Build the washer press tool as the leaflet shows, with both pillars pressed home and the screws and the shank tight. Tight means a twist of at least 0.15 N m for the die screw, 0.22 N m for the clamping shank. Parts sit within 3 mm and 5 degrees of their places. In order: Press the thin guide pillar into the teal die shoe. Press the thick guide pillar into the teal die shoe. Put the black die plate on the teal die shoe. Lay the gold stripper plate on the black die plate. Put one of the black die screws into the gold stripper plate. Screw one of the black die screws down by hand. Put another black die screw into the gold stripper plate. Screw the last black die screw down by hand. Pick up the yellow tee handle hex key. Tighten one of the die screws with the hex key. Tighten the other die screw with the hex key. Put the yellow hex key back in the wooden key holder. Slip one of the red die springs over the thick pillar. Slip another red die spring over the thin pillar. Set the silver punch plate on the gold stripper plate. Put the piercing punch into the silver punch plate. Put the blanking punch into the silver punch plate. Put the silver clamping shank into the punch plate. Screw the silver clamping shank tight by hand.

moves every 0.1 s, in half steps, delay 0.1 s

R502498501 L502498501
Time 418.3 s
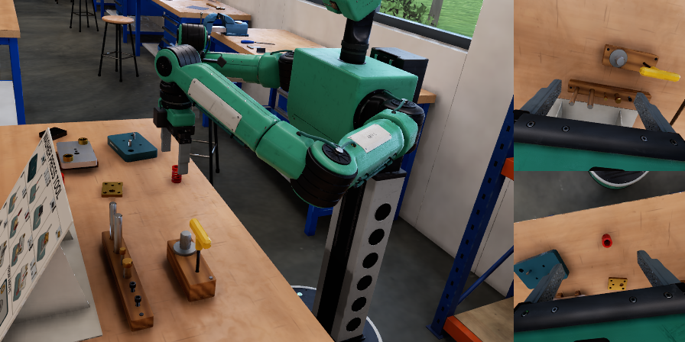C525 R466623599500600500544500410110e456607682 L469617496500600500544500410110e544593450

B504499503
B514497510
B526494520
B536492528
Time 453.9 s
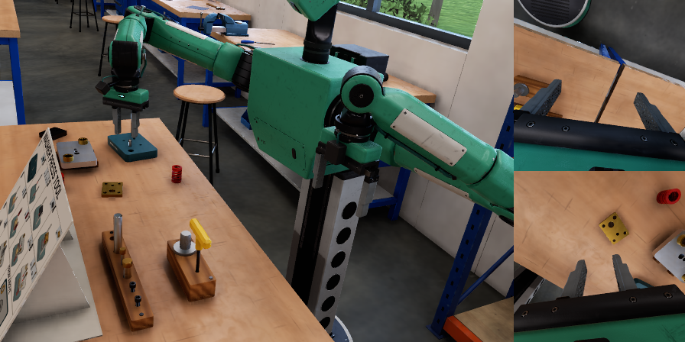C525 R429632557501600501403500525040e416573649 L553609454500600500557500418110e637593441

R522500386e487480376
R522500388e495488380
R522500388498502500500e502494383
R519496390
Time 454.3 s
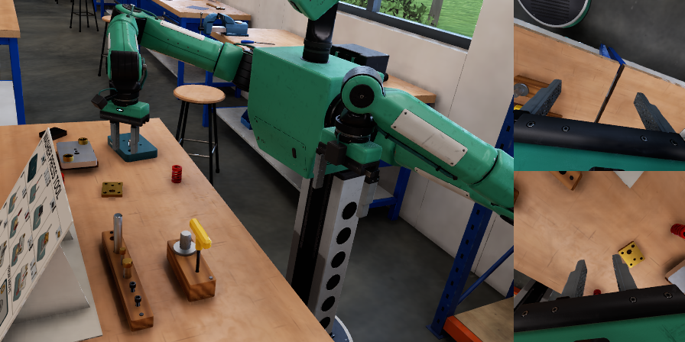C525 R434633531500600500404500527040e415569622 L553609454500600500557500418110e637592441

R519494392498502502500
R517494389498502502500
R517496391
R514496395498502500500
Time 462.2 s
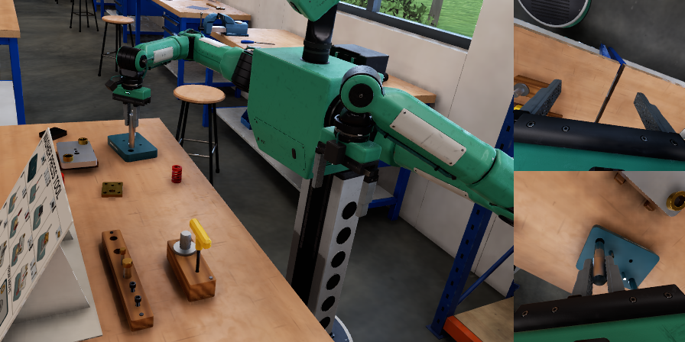C525 R418650625500600500405500533019e454597710 L553609454500600500557500418110e636593441

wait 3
R502496498
hold
hold
R502498500
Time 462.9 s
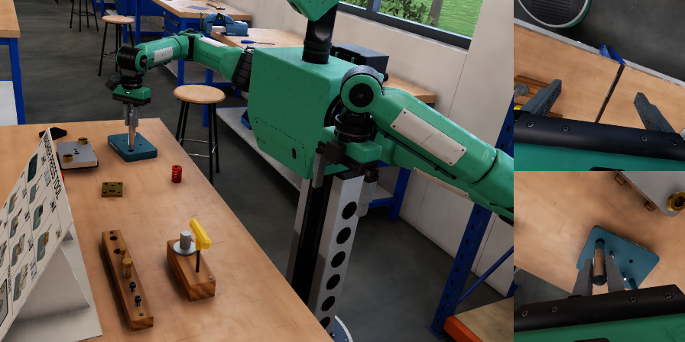C525 R418650624500600500405500533019e454597710 L553609454500600500557500418110e636593441

hold
R500500500
R496504499
R496510499
R498514500
R500518500
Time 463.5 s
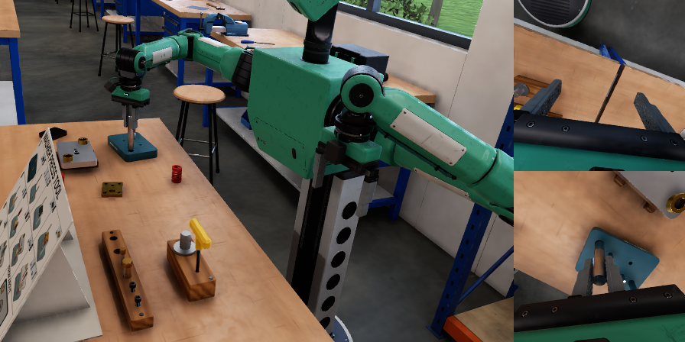C525 R417652624500600500405500533019e453597710 L553609454500600500557500418110e636593441

R502526502
R500528500
R498520500
R498510500
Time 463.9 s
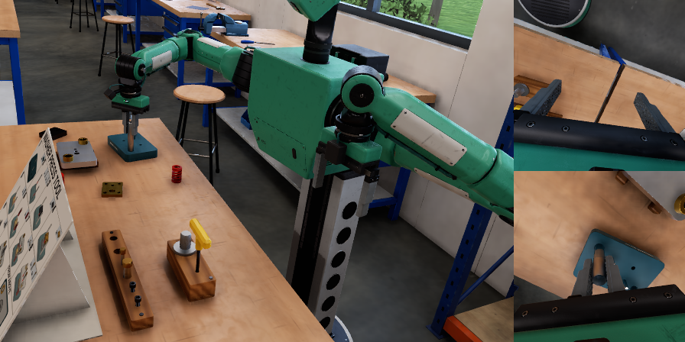C525 R417658624501600500405500533019e453597709 L553609454500600500557500418110e636593441

hold
R498500500
R498496500
R498490500
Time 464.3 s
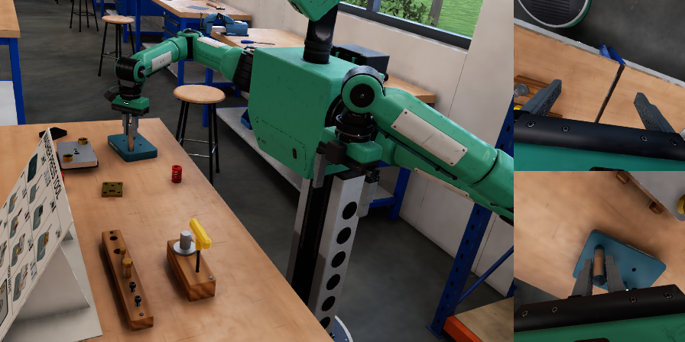C525 R417658624501600500405501533019e453597709 L553609454500600500557500418110e636593441

R498486498
R498484498
hold
hold
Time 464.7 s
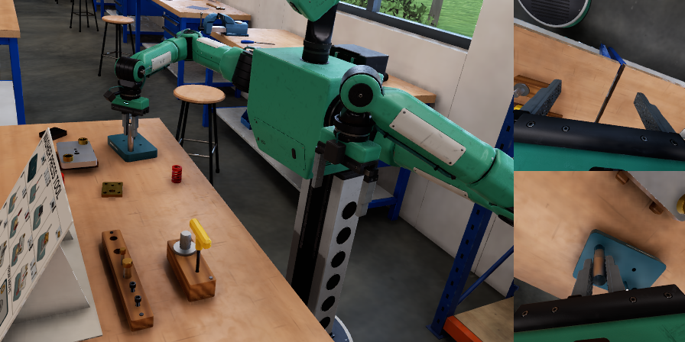C525 R417658624501600500406501533019e453597709 L553608454500600500557500418110e636593441

hold
hold
R500482500
R500470500
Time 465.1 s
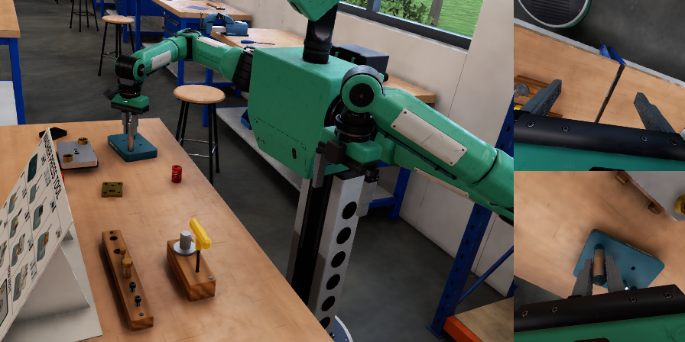C525 R417655624501600501405501533019e453597709 L553609454500600500557500418110e636593441

R502464500
R502462498
R502472500
hold
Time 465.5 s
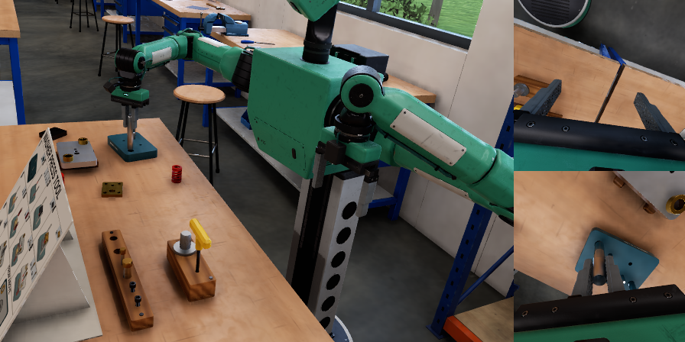C525 R417649624500600500405500533019e453597709 L553609454500600500557500418110e636593441

hold
hold
R504504501
R506512503
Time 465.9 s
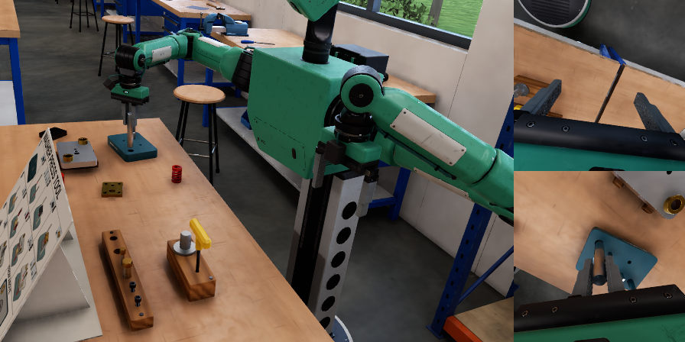C525 R417650624500600500405500533019e453597710 L553609454500600500557500418110e636593441

R506516503
R504518501
R502522500
R502528502
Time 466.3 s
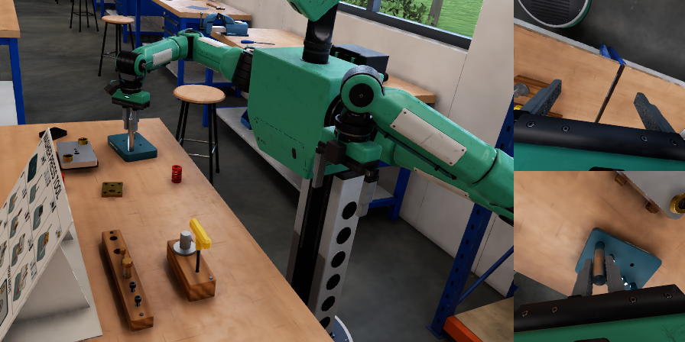C525 R417654624500600500406500533019e453597710 L553609454500600500557500418110e636593441

R504526503
R504518503
R502508500
hold
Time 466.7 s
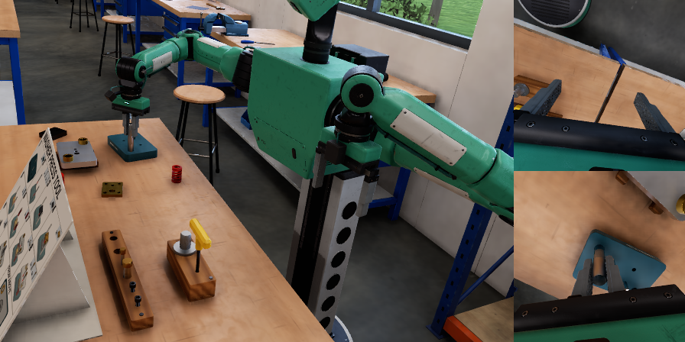C525 R417658624500600500405500533019e453597710 L553609454500600500557500418110e637593441

R502502500
R502496502
R502492500
R502488500
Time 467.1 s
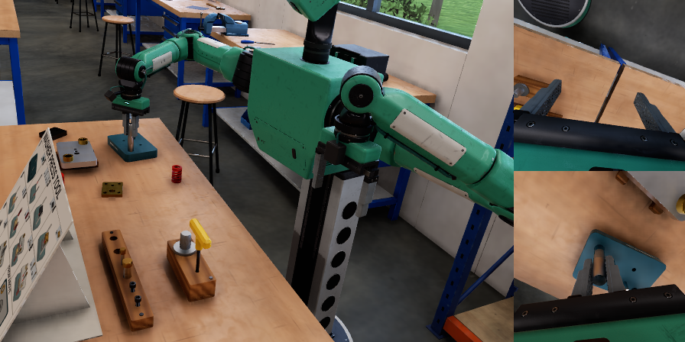C525 R417658624500600500405500533019e454597710 L553609454500600500557500418110e636593441

hold
hold
hold
R502488500500500500514
R502488500500500500513
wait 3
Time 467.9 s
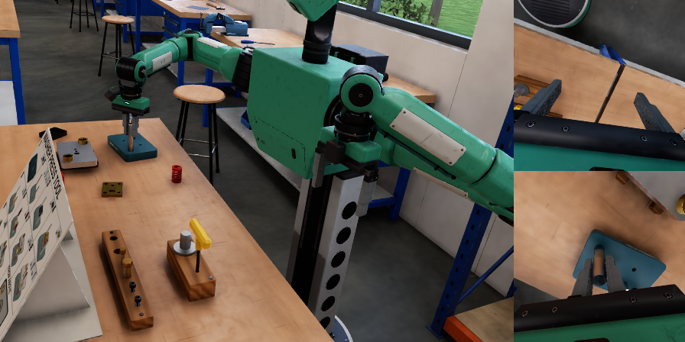C525 R417658624500600500405500533024e454597710 L553608454500600500557500418110e637593441

hold
R502496502
R502486502
R504470503
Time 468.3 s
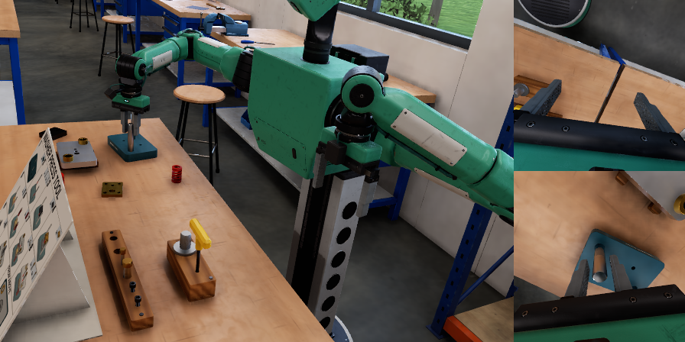C525 R417656624500600500405500533032e454597710 L553609454500600500557500418110e636593441

R506454503
R504448503
R497452504
R485466508500500500540
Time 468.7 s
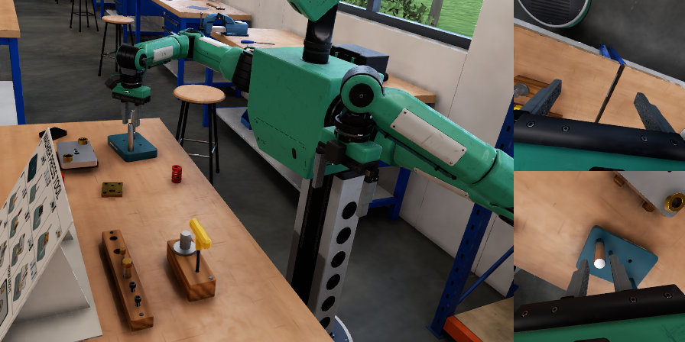C525 R417645625500600500406500533032e454597710 L553609454500600500557500418110e636593441

R470482513500500500540
R450498523500502500540
R428510531500504500523
R413516537500504500500
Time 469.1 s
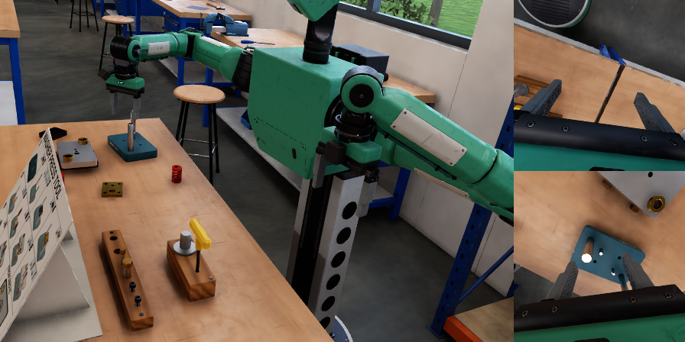C525 R409643628500600499406500534080e453596709 L553609454500600500557500418110e636593441

R405520540
R403522539502504502500
R402522541502504502500e471484477
R400520541500504502500e468480473 Le502494502
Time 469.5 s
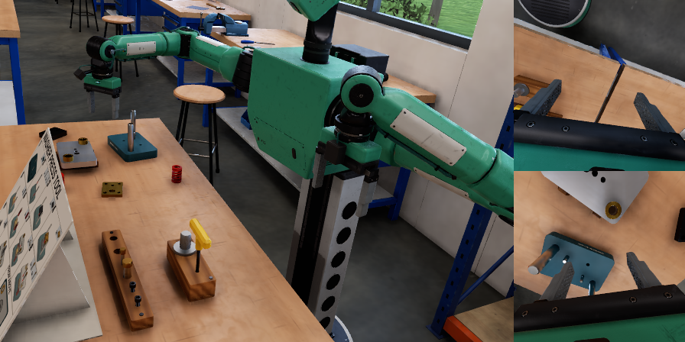C525 R387648636501600500407501536080e448594706 L553609454500600500557500418110e637592441

R399520539500504502500
R398520541500504502500
R400524541502504502500
R400524541502504502500
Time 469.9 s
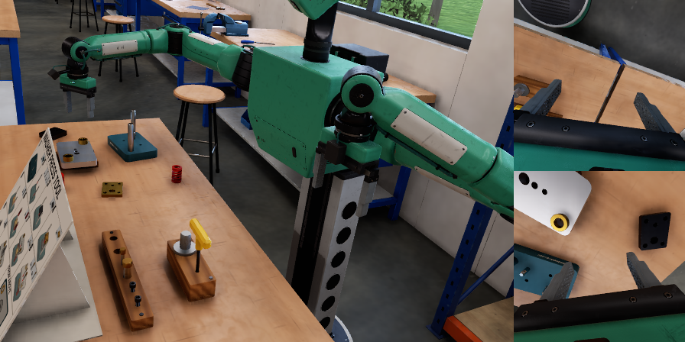C525 R362654646501600500408501540080e439591697 L553609454500600500557500418110e637592441

R409524540500504502500e454488446
R426528535500504502500
R443532526
R467540515
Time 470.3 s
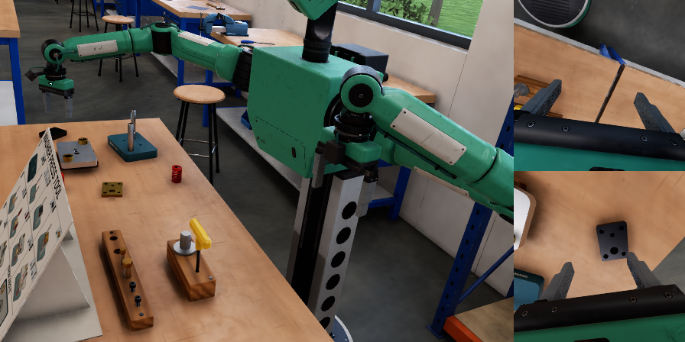C525 R345661654501600499409501542080e430590687 L553609454500600500557500418110e637592441

R489544508
R499540504
R502528500
R502514498
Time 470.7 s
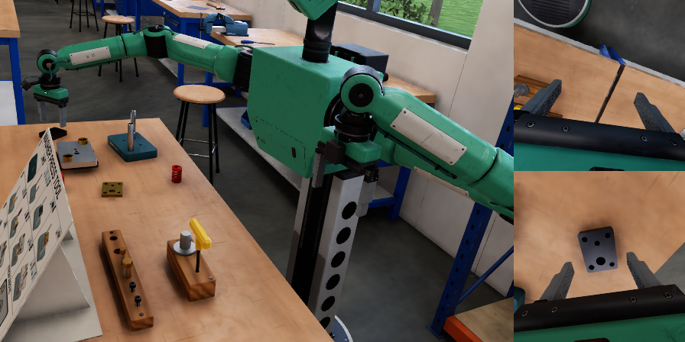C525 R343669655500600500409501542080e429592684 L553609454500600500557500418110e637592441

hold
R502498500
hold
hold
R500504498
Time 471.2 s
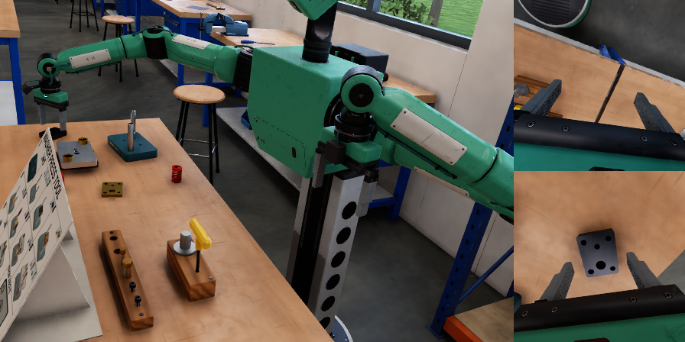C525 R343670655500600500409500542080e429593684 L553609454500600500557500418110e637592441

R501514494500502500500
R501524494
R502530498
R502524500
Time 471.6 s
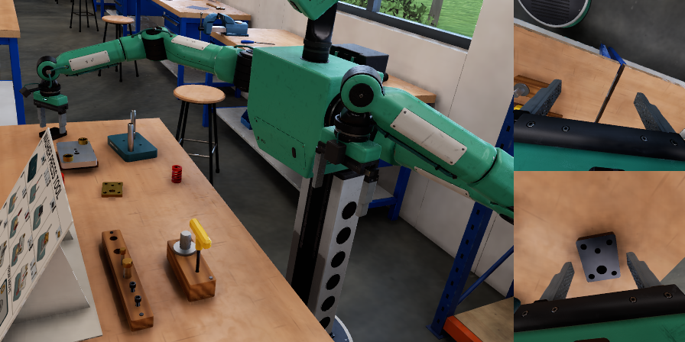C525 R343675654500600500410500543080e427594683 L553609454500600500557500418110e637592441

R500514498
R500504498
hold
R502498500500500500460
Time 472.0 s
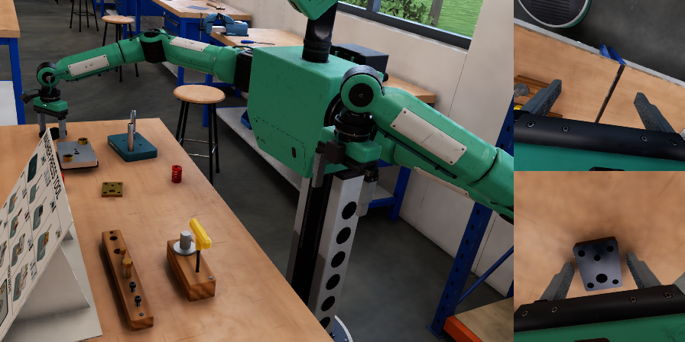C525 R342678654500600500410500543080e427595682 L553609454500600500557500418110e637592441

R502498500500500500460
R502498500500500500460
R504496501500500500460
R504494501500500500490
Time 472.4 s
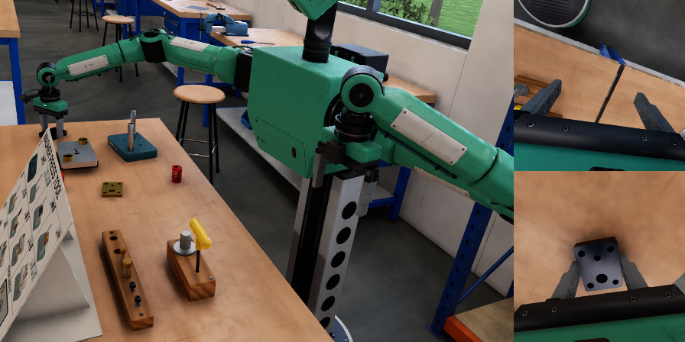C525 R342678654500600500410500543058e427595682 L553609454500600500557500418110e637592441

R502480500500500500490
R502464500500500500490
R502458498
R502462500
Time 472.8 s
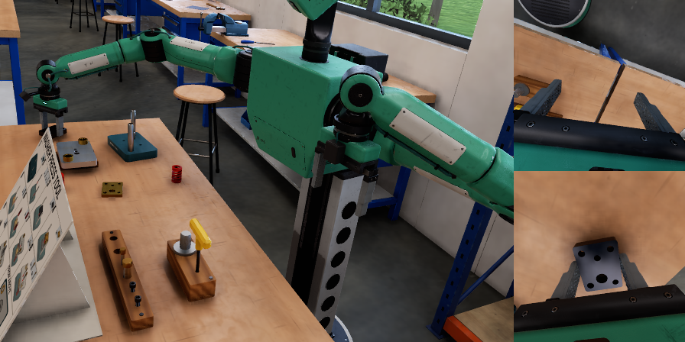C525 R342674654500600500410501543058e428594683 L553609454500600500557500418110e637592441

R502474500
hold
R502494498
hold
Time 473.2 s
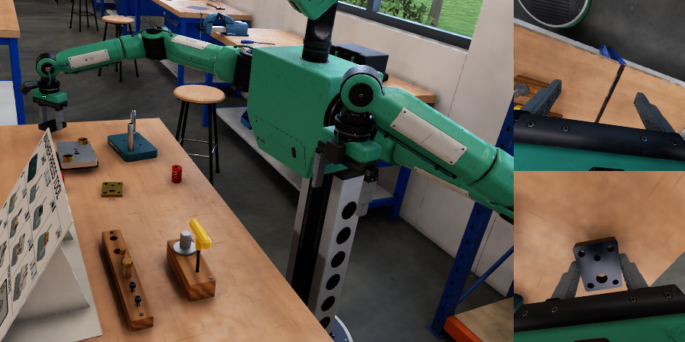C525 R342670654500600500409501543058e428593683 L553609454500600500557500418110e637592441

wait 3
R504492499
hold
hold
R504494501
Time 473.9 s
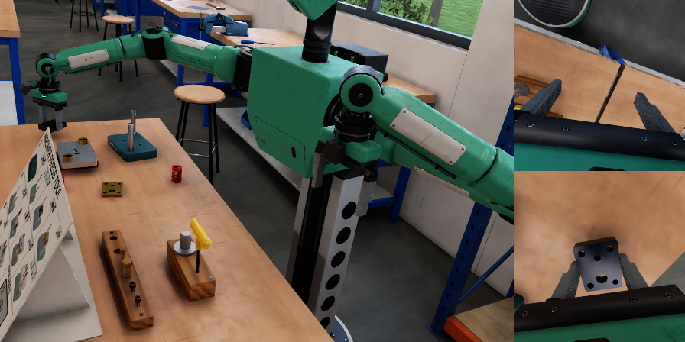C525 R342670654500600500409501542058e428593683 L553609454500600500557500418110e637592441

hold
R502488500
R502478498
R510470498500506502500
R523468496500516502500
R544466493500532500500
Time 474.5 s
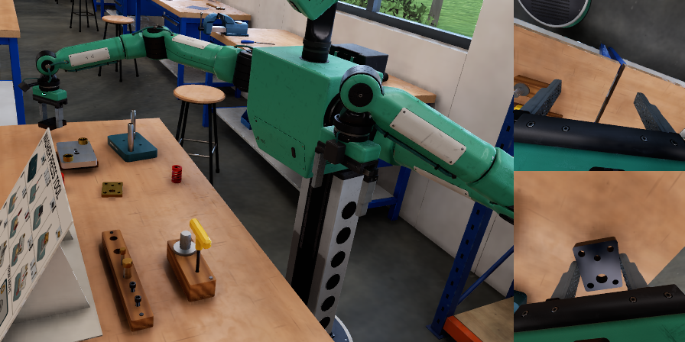C525 R344666653500600500412500548058e430592686 L553609454500600500557500418110e637592441

R565462486500548500500
R578460482500560500500
R584460483500566498500
R585460485500570498500
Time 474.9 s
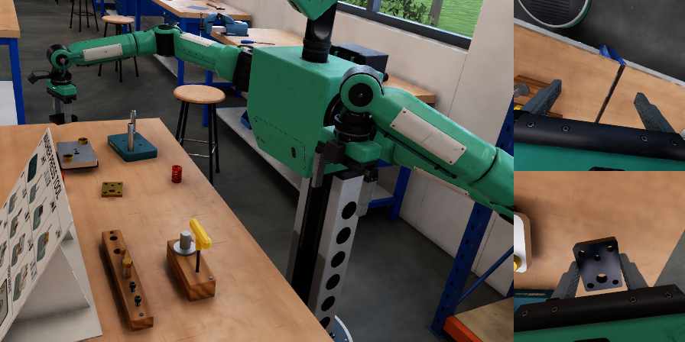C525 R357659650499600500435500576058e439592698 L553609454500600500557500418110e637592441

R585462487500572498500
R585462485500570498500
R588462481500570500500
R588462479500570500500
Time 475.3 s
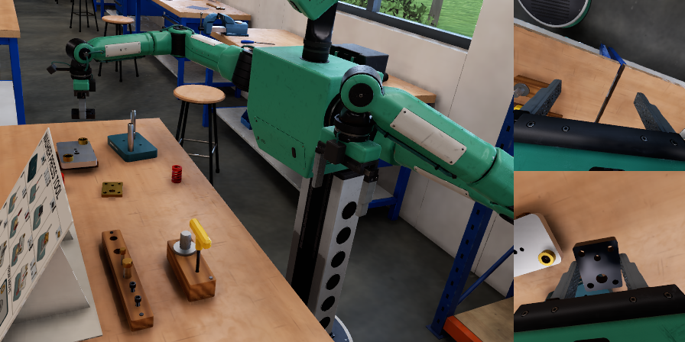C525 R378651647499600500490500599058e450595707 L553609454500600500557500418110e637592441

R588460481500572498500
R585458485498570498500e535520524
R587458487498570500500e537524522
R587464489500568498500e533522519
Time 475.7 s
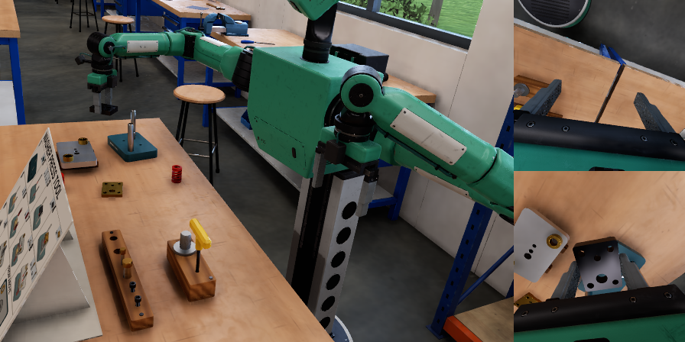C525 R397643643499600500543501590058e458599713 L553609454500600500557500418110e636593441

R585474489500568498500e530518517
R575494489500560498500
R558516491500546498500
R539538494500530498500
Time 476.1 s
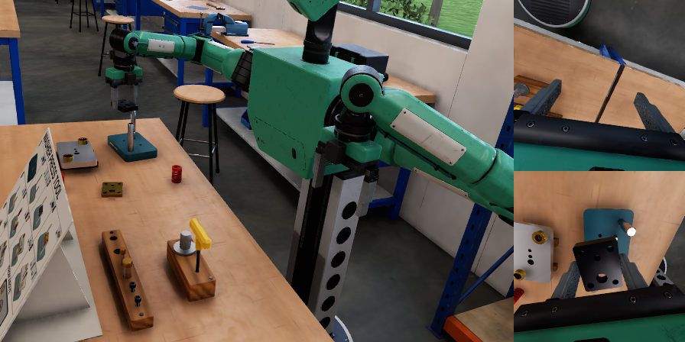C525 R411641642500600500575500566058e465602717 L553609454500600500557500418110e636593441

R521558497500514500500
R510564502
R504558503e506506501
R502544502
